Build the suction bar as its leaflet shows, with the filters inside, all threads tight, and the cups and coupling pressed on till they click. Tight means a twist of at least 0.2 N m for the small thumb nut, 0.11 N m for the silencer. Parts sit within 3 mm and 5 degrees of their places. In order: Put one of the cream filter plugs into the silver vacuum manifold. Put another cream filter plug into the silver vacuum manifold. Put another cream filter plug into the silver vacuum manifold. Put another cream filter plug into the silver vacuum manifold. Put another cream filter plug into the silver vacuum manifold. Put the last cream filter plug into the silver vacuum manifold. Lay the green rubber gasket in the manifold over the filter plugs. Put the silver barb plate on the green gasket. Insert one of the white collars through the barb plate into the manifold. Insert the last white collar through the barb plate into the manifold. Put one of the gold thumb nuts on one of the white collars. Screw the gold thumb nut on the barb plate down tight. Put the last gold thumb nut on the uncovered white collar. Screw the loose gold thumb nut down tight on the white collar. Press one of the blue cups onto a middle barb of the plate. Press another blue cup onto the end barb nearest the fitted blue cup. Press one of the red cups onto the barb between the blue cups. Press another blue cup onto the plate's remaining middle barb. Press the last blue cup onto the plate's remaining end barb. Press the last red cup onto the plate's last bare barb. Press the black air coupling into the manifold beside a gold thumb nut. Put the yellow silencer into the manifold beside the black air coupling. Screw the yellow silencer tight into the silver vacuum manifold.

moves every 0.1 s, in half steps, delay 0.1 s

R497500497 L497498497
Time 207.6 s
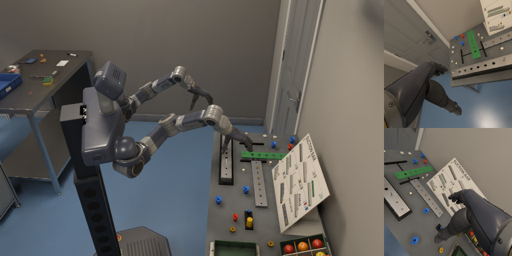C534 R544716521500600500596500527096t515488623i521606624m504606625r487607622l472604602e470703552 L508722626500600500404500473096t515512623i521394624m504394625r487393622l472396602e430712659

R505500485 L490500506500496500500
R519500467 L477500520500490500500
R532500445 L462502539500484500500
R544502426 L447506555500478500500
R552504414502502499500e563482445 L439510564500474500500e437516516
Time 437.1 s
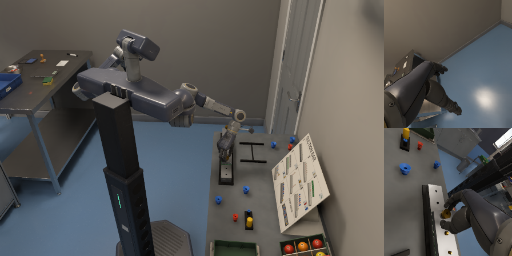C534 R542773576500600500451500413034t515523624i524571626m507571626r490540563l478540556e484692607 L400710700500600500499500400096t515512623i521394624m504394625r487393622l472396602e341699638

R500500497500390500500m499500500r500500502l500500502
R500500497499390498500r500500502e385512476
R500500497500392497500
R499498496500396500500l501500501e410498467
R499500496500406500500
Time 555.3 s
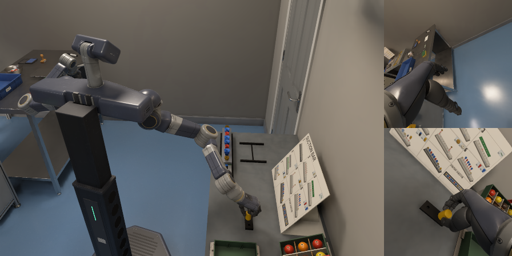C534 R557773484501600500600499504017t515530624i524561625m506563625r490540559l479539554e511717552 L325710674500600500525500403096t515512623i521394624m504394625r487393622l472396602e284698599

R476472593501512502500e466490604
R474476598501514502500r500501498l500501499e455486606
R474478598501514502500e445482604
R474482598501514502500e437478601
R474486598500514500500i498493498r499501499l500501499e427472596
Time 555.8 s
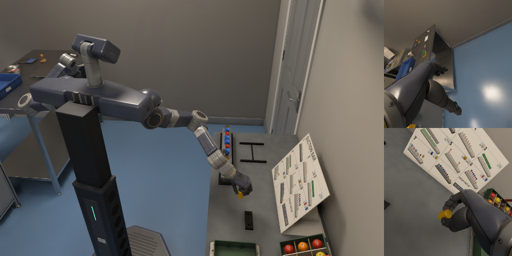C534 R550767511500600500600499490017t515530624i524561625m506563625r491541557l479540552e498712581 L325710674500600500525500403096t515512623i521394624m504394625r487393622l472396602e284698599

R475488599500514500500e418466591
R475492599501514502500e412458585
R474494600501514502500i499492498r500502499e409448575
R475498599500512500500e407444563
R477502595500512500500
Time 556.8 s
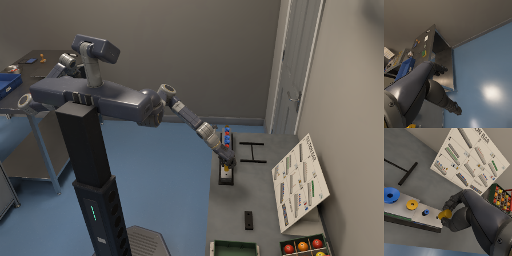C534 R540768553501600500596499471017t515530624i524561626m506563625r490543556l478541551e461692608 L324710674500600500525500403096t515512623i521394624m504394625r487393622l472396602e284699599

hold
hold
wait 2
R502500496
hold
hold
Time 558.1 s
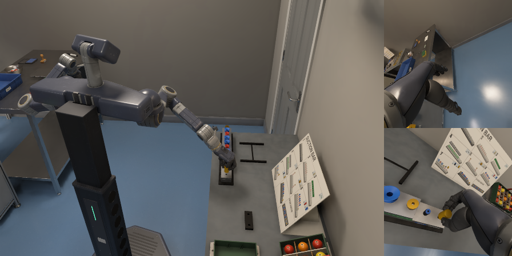C534 R540771553500600501596500471017t515530624i524561626m506563625r490543556l478541551e462695607 L324710674500600500525500403096t515512623i521394624m504394625r487393622l472396602e284699599

R502516499
R500516500
R499514498
R500508497
hold
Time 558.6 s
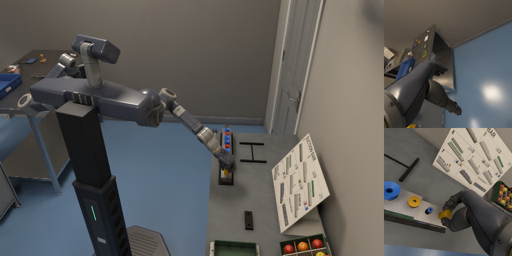C534 R540774553500600501596500471017t515530624i524561626m506563625r490543556l478541551e461698607 L324710674500600500525500403096t515512623i521394624m504394625r487393622l472396602e284699599

hold
Re496506498
Re478534493
Re463558485
Re459568478
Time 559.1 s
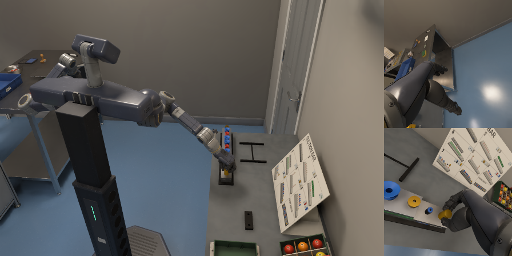C534 R540774553500600501596500471017t515530624i524561626m506563625r490543556l478541551e457705605 L324710674500600500525500403096t515512623i521394624m504394625r487393622l472396602e284699599

Re461570471
Re464568465
Re466568458
Re468566454
Re471564449
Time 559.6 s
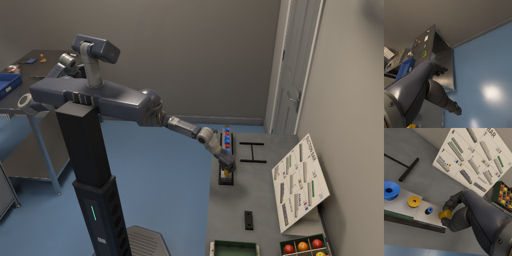C534 R540774553500600501596500471017t515530624i524561626m506563625r490543556l478541551e447724595 L324710674500600500525500403096t515512623i521394624m504394625r487393622l472396602e284699599

Re481544461
hold
hold
R500502497501538502500
R499502498501574502500e519422564
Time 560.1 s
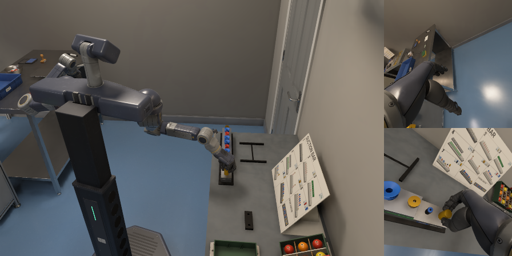C534 R540774553500600502592500460017t515530624i524561626m506563625r490543556l478541551e445726593 L324710674500600500525500403096t515512623i521394624m504394625r487393622l472396602e284698599

R500502500501584502500
R500502500501584502500
R500502500498586501500
R499502498498594501500
R499502498498602501500
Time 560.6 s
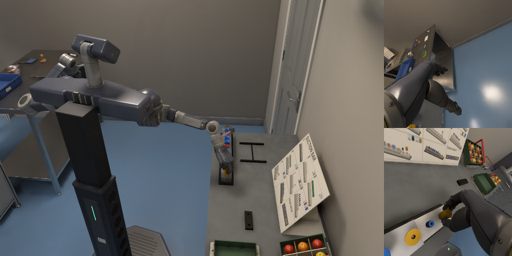C534 R540774553501600501532501405017t514530624i525561626m506563625r490543556l478541551e456713602 L324710674501600500525500403096t515512623i521394624m504394625r487393622l472396602e284699599

R499502498500606503500
R499502498501606502500e607468486
R499502498501604502500
R499502498501604502500
R499502498501606502500t503515496e601466457
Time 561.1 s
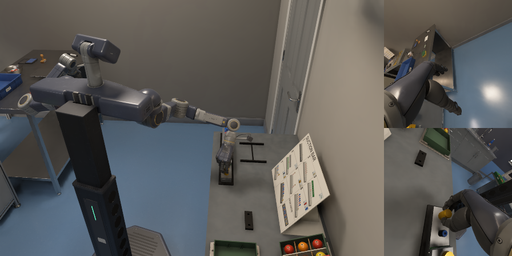C534 R540775553501600499438500422017t515530624i525561626m506563625r490543556l478541551e483706596 L324710674500600500525500403096t515512623i521394624m504394625r487393622l472396602e284699599

R500502500503606500500
R500502500503604500500e581468447
R499502498501594502500
R500502500501556502500
hold
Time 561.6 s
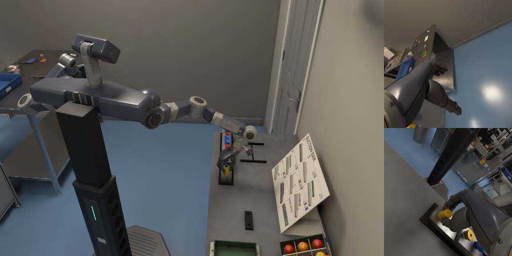C534 R540775553499600499400499494017t516530624i525561626m506563625r490543556l478541551e502699584 L324710673500600500525500403096t515512623i521394624m504394625r487393622l472396602e284698599

R500500500502502499500
hold
Rt501510497i499495498m499495498
Rt500503499i500498499m500499499
Rt500499500i500501500m500501500
Rt500498500i500502500m500502500
R499502498500488500500t500497500i499503500m500503500
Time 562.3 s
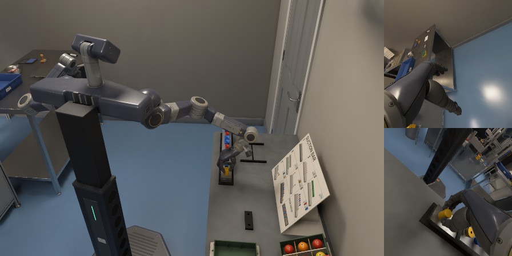C534 R540775553500600499400500495020t516529624i525563626m506564625r490543556l478541551e502699584 L324710674500600500525500403096t515512623i521394624m504394625r487393622l472396602e284698599

R499502498502450499500t500495500i499505500m500504500e471510525
R499500498502412499500t500494500i499508500m500505500r500499502l501498503
R499498498499396498500t499496500i500506500m500504500r500498506l501498505e424528553
R499498498499394498500i500503500r500498505l500499504
R499498498499394498500r500497504l500500502e401532545
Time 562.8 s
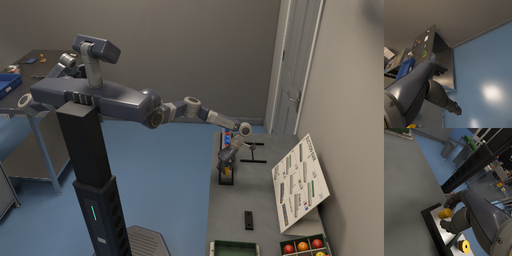C534 R540775553501600500424501435033t515523624i524571626m506570625r490541560l479539555e486705595 L325710674500600500525500403096t515512623i521394624m504394625r487393622l472396602e284699599

R499498496499394498500r500498503l500500502
R499500496500394500500r500499503e395532526
R499500498500394500500
R499500498500394500500r500500502l500500502e403524508
R499500498500396500500r500501502
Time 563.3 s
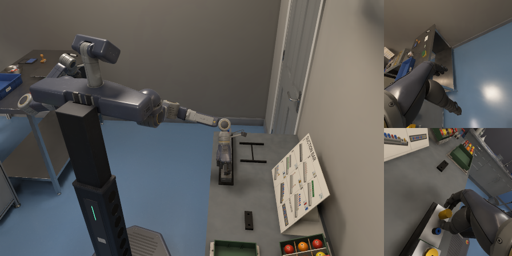C534 R540775553500600502516501401034t515522624i524571626m506571625r490539564l478539557e458713601 L324710674500600500525500403096t515512623i521394624m504394625r487393622l472396602e284698599

R499500498499404498500e430534487
R500500497499410498500l501500501e445548474
R502500496500414500500
R500500494500416500500e476564452
R500502497500414500500
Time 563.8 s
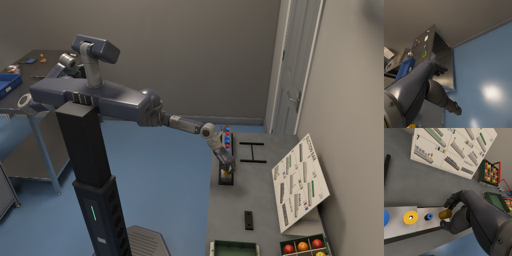C534 R540774553500600501586501449034t515522624i524571626m506571625r490540566l479539559e445725594 L324710674501600500525500403096t515512623i521394624m504394625r487393622l472396602e284699599

R502502499502406499500
R500500497503400500500
R500500497501400502500
R499502498501404502500e553550406
R497506497501434502500
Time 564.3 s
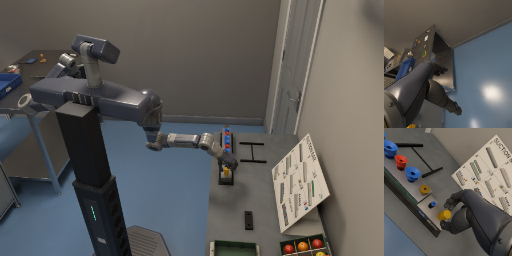C534 R540774553501600499593500536034t515522624i524571626m506571625r490540566l479539559e452746567 L324710674501600500525500403096t515512623i521394624m504394625r487393622l472396602e284699599

R496506495
hold
R497500500503500500500
hold
R499502496501500502500
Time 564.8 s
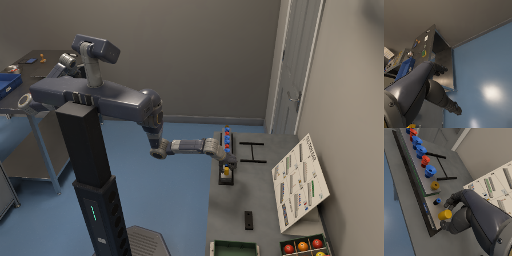C534 R540774553501600500584499554034t515522624i524571626m506571625r490540566l479539559e453747564 L324710674501600500525500403096t515512623i521394624m504394625r487393622l472396602e284699599

hold
Rt500503500i500496500m500497500
R502500499t500511500i500488500m500489500
Rt500512500i500488500m500488500
R502500499500502500500t500507500i499493499m500495500
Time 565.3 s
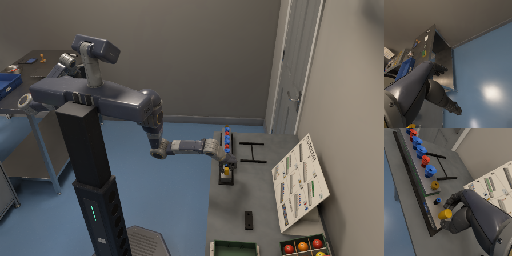C534 R540775553500600501584500554021t515528625i524564626m506564626r490540566l479539559e454747564 L324710674500600500525500403096t515512623i521394624m504394625r487393622l472396602e284699599

Rt501502499m500499499
R499500498t501508497i499496498m500497497r500500499l500500499
R500500497500504500500t502514496i499493498m500494497r500500497l500500497
R502500499500532500500t501511497i499494498
R502498499500568500500t501510497m500495498r500500497l501500497e457474554
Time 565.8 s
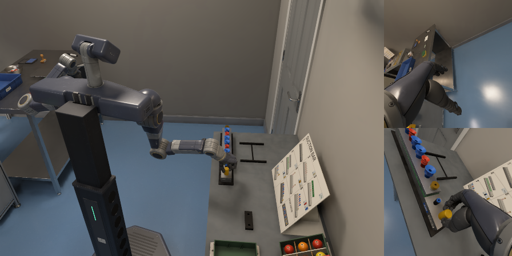C534 R540775553500600501587500550018t515529624i524562626m507563625r490540564l479539557e451747566 L324710674500600500525500403096t515512623i521394624m504394625r487393622l472396602e284699599

R502498499500588500500t501511497r500500497l501501498
R502500499500598500500t502513496m499495498l501501498
R500500497498600501500t503515496i499493498m499494498r500500497l500500498
R499500498498594501500l500500498
R502500499498590501500r500501497l500500498
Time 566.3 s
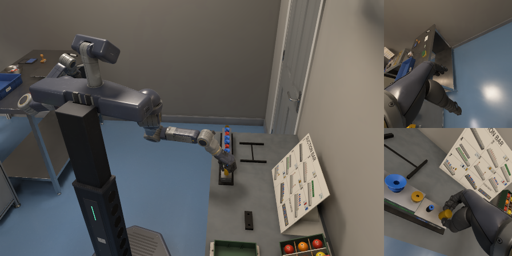C534 R540775553500600501594501467018t514530624i524562625m506563625r490540560l479540554e445727592 L324710674500600500525500403096t515512623i521394624m504394625r487393622l472396602e284698599

R502500499498588501500t502513496m500493497l500501498
R502500499498586501500
R503500500498590501500r499501498l500501499
R503500497498600501500
R503500497497608500500
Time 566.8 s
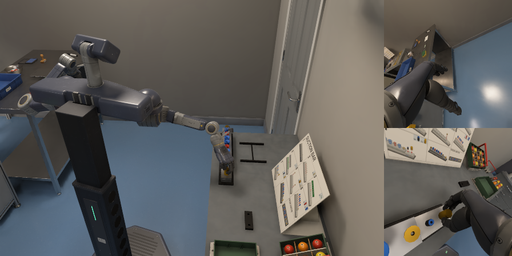C534 R540775553500600500538501408017t515530624i524562626m506563625r490541557l479541552e457714601 L324710674501600500525500403096t515512623i521394624m504394625r487393622l472396602e284699599

R503500497498608501500r500502499e604472491
R502498496500608500500
R502498496500608500500e614462472
R502500496501608502500
R502498496501606502500e602464450
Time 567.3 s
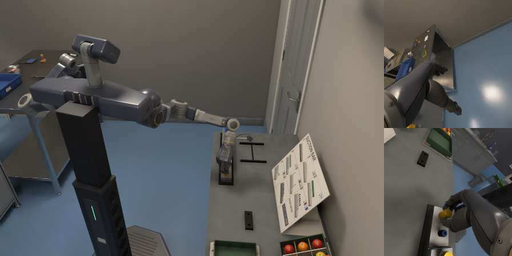C534 R540775553500600499441499420017t514530624i525562626m506563625r490543556l478541551e486705595 L324710674501600500525500403096t515512623i521394624m504394625r487393622l472396602e284699599

R500498497500606500500
R500500497502608499500e576470447
R500498497503584500500
R500498497501540502500
hold
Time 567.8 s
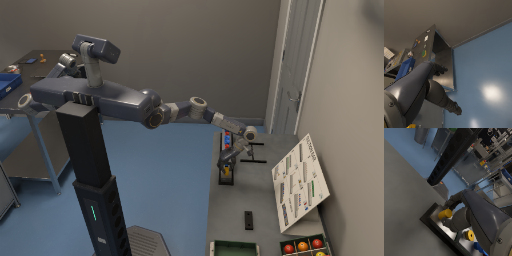C534 R540775553499600500400499494017t514530624i524562626m506563625r490543556l478541551e503699584 L324710674500600500525500403096t515512623i521394624m504394625r487393622l472396602e284699599

hold
hold
R500498497502500499500t502508498i498494498m500495498
Rt502506499i499495499m500496499
Rt501502500i500498500m500499500
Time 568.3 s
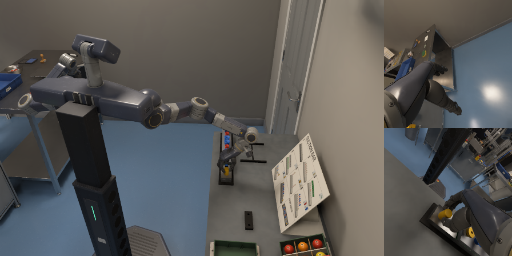C534 R540775553499600500400499495018t514530624i524562626m506563625r490543556l478541551e503699584 L324710674500600500525500403096t515512623i521394624m504394625r487393622l472396602e284699599

Rt500499500i500501500m500501500
R500500497500498500500t500498500i500502500m500502500
R500500497500490500500t500497499i500503499m500503499
R499500498500454500500t500496500i500504500m500504500e474508522
R500500500502412499500t500496500i500507500m500506500r500498504l500499502
R498500501502392499500m500504500l500498505e421530556
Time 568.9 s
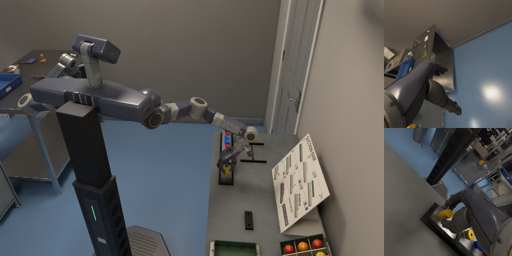C534 R541775553499600500404499471027t514526624i525567626m506568625r490543556l478541551e497702589 L325710673500600500525500403096t515512623i521394624m504394625r487393622l472396602e284698599

R497498500500388500500i499503500m500502500r500498507l500499504
R497498500499388498500t501499501r500500504e393534548
R499498498499388498500t501499500r500500504l500500502
R499500498500388500500r500500502e385534527
R499500498500390500500r500500502
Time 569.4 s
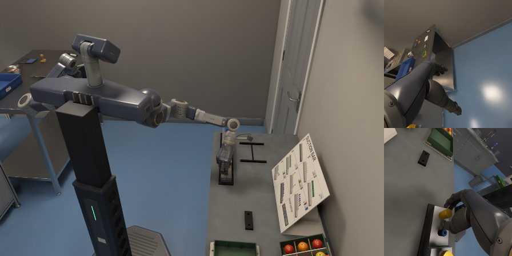C534 R540775553500600500480500402033t515523624i524571626m506571625r490541564l478540557e468711600 L324710674500600500525500403096t515512623i521394624m504394625r487393622l472396602e284699599

R499500498500396500500r500500502l501500502e403526505
R499500498500400500500
R497502497500406500500r500499501e432538483
R499500496500412500500l500499501e447550470
R499500496500414500500
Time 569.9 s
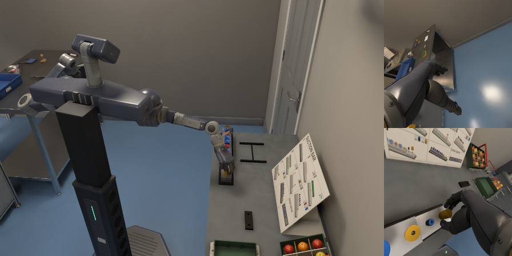C534 R540775553499600500568501427033t515523624i524571626m506571625r490540566l479540559e447721597 L324710674500600500525500403096t515512623i521394624m504394625r487393622l472396602e284699599

R500500497500410500500e474570443
R502500496502408499500
R502502499503402500500
R502502499501396502500
R500502497501398502500e547566392
